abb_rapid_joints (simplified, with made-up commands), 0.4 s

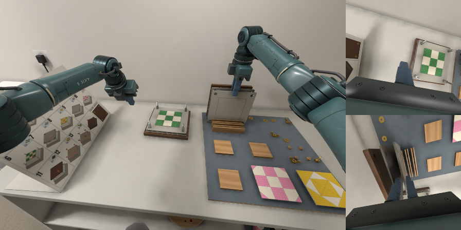R joints 86 32 -58 39 64 -105 110, 615 -382 187, 0 0 -100, -95 30 0, 16. L joints 90 6 -92 40 -90 63 15, 697 47 138, 37 -22 -90, -34 -94 9, 0. Torso joints 339. Base. Head -12 38. Camera 114 -17 500, 77 -16 -61, -20 -98 0
T_ROB_R: MoveAbsJ [85.9,31.6,-58.1,38.6,64.1,-105.2,110.1], v10, fine, tool0;
T_ROB_R: g_MoveTo 16.0;
T_ROB_L: MoveAbsJ [89.9,6.4,-92.1,40.3,-89.8,63.1,15.3], v10, fine, tool0;
T_ROB_L: g_MoveTo 0.0;
Set_torso [338.6];
Set_base [0.0,0.0,0.0];
Set_head [-11.5,37.8];

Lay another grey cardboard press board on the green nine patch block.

T_ROB_R: MoveAbsJ [84.2,32.0,-57.8,39.5,64.0,-104.0,110.5], v40, fine, tool0;
Set_base [0.1,0.0,0.0];
Set_head [-11.4,37.8];
